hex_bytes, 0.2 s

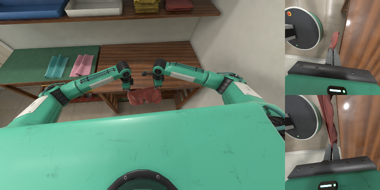R 100 626 380, 1 100 -5, -10 5 99, 4. L -106 626 359, 0 100 -5, 0 5 100, 2. Base. Camera 1466, 0 90 45, 100 0 0

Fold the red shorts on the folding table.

7C684F8468A88027F3F267CF85C83D8A47FB80BFFF800800800
